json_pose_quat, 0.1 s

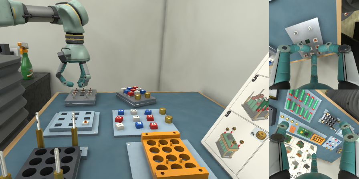R 419 -292 1077, 0 0 -100, 0 100 0, 142, tips 0 -82 147, 71 41 147, -71 41 147. L 349 209 848, 0 0 -100, -97 -24 0, 24, tips 0 20 133, 17 -10 132, -18 -10 133. Camera 456 -429 1025, 15 95 -28, 99 -15 4
{"right": {"position": [0.419, -0.292, 1.077], "rotation": [0.001, 0.000, -1.000, 0.000], "gripper": 0.142, "thumb": [0.000, -0.082, 0.147], "index": [0.071, 0.041, 0.147], "middle": [-0.071, 0.041, 0.147]}, "left": {"position": [0.349, 0.209, 0.848], "rotation": [0.000, 0.787, -0.617, 0.001], "gripper": 0.024, "thumb": [0.000, 0.020, 0.133], "index": [0.017, -0.010, 0.132], "middle": [-0.018, -0.010, 0.133]}}

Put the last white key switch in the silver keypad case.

{"right": {"position": [0.419, -0.292, 1.076]}, "left": {"position": [0.367, 0.132, 0.851], "rotation": [0.000, 0.895, -0.445, 0.000], "gripper": 0.025, "thumb": [0.000, 0.020, 0.132], "index": [0.017, -0.009, 0.132]}}
